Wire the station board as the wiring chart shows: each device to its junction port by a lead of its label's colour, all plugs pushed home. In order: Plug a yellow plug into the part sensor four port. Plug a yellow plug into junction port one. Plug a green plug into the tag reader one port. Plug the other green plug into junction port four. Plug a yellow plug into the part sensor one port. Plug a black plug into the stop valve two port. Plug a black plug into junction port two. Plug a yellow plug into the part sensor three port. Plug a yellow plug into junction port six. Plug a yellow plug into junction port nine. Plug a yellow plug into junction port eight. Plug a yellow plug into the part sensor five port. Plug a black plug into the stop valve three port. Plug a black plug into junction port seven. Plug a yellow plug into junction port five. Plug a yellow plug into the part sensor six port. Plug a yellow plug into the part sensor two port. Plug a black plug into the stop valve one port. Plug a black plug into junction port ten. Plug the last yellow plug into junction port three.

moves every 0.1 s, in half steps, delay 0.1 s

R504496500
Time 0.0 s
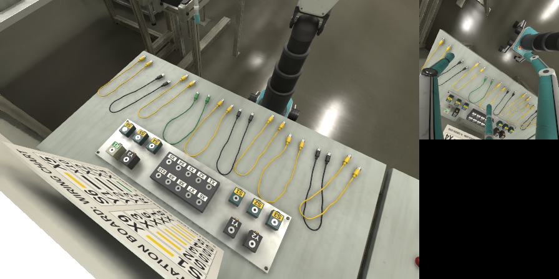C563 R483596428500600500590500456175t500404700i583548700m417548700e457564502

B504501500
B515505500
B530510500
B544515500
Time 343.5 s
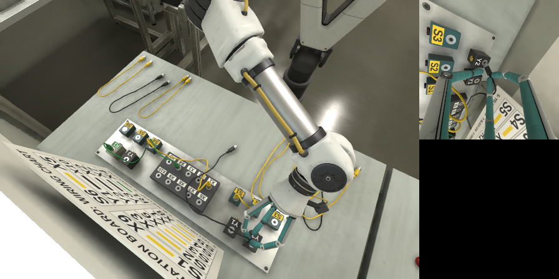C563 R521647254459578453449438440016t500478700i507509699m493506699e500552351

R517504494
R517504494
R515504493
hold
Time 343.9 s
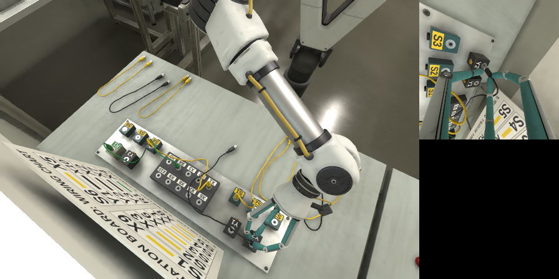C563 R524647253459578453449438440017t500478700i506510699m493507699e501553349

R508502499
Ri492498497m509497497
R504500500
Ri492499498m507496498
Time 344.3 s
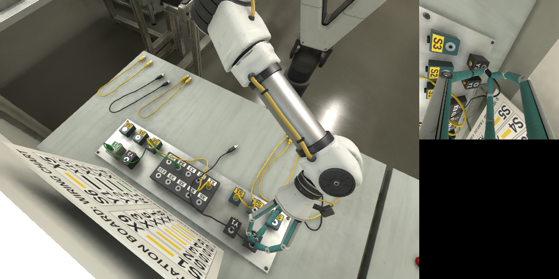C563 R524647253459578454449438440016t500478700i506509699m493507699e502553349

Ri492500498
Rm508496497
R504500500i495501499
hold
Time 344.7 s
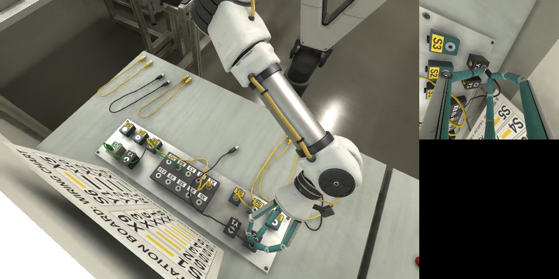C563 R524647253459578454449438440016t500478700i505509699m492508700e502553349

hold
hold
hold
hold
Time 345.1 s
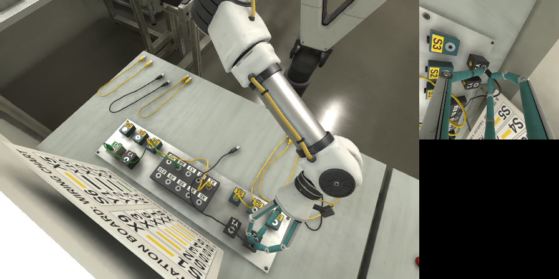C563 R524648253459578454449438440016t500478700i505509699m493508700e502553349

hold
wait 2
R504502502
R506504505
R508506505
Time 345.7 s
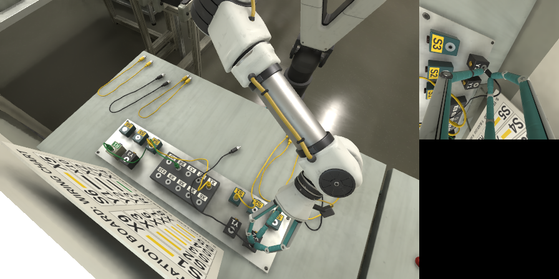C563 R524648253459578453449438440016t500478700i505509699m493508700e502553349

R508506505
R510506503
R510506503
R512504503
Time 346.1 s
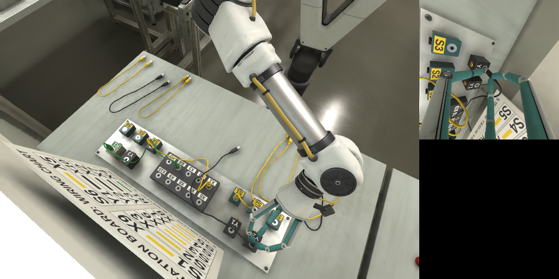C563 R525648253459578453449438441018t500478700i505511699m493510700e503553349

R512504503
hold
R508504501
hold
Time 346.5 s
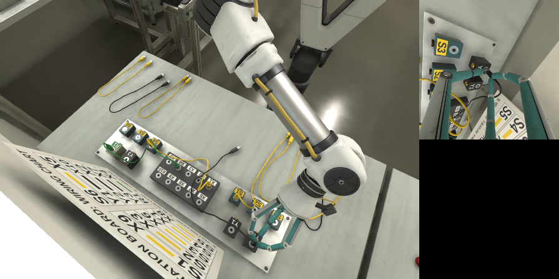C563 R526648254459578453449438441018t500478700i506510699m493510700e503553348

hold
Ri494499498
Ri493499498
Ri492499498
Rm505496498
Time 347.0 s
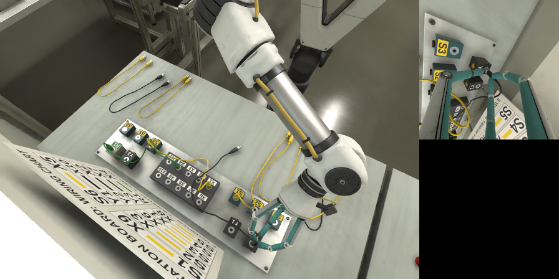C563 R526648254459578453449438441018t500478700i506510699m493510700e503553348

R504504502i492499497
R506506503
R506508505
R506512505
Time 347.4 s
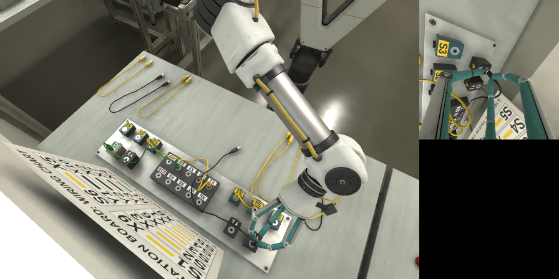C563 R527648254459578453449438441019t500478700i504511699m491512700e503553348

R506514505
R506514505
R506514503
R506514503
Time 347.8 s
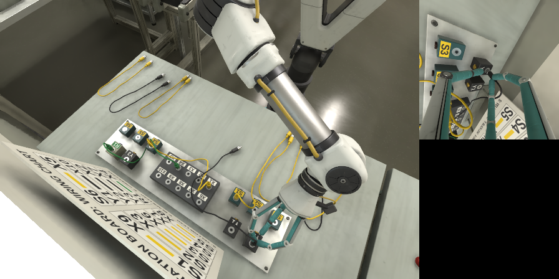C563 R527649255459578453449437441022t500478700i504513699m491514700e504554348

hold
hold
R502512502i495496498
hold
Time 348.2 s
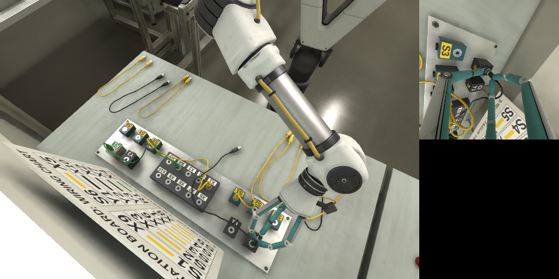C563 R527650255458578453449437441023t500478700i504514699m490514700e504554348

hold
hold
Rm505495499
R502506500504500498500i496497499m504496499
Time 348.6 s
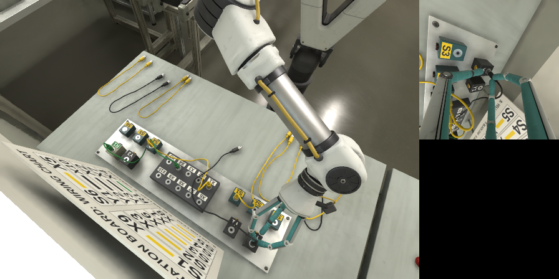C563 R527650255459578453449437441023t500478700i504514699m490514700e504554348

R498500498509500495500i499499500m501499500
R495492493513500489500t500501500i500499500m500499500
R489484489520500482500t500502500
R485478484527500477500t500503500
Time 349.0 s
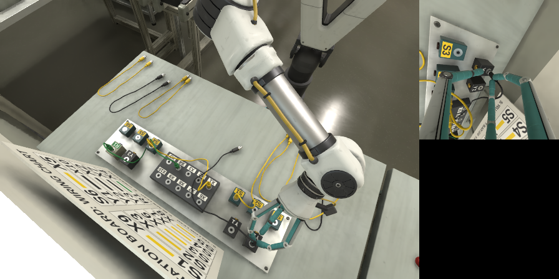C563 R527650255461581457447442438023t500479700i504514699m490514700e503555348

R482476480529500473500t500503500m501500500
R480480480531500471500i500501500
R480486482531500471500i499502500
R482490482529500473500t500501500
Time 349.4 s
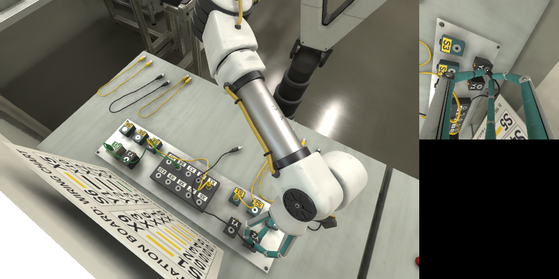C563 R524647252477594475439466429019t500482700i505511699m489513701e502560348

R485494486524500478500i498503500m502502499
R491496491518500484500i497504499m503502499
R498498498511500489500i504500500m498501499
R502496498507500493500i509497501m495498500
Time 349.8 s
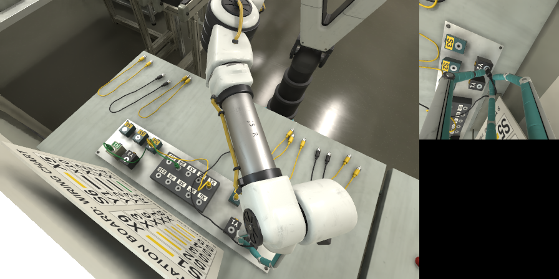C563 R523647251487598486436481426020t500483700i504515698m491514700e506564346

Ri509495501m493496500
Rm494495500
Ri503498500m496496499
hold
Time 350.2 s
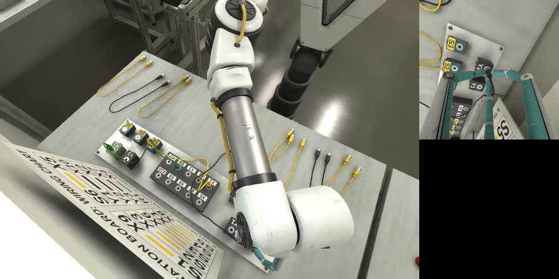C563 R523647251489599488435484425022t500483700i513510699m484509699e508565345

Ri501499500m499500500
Rm501501501
R502498502
R498496502
R496496502m501501500
R494496499
hold
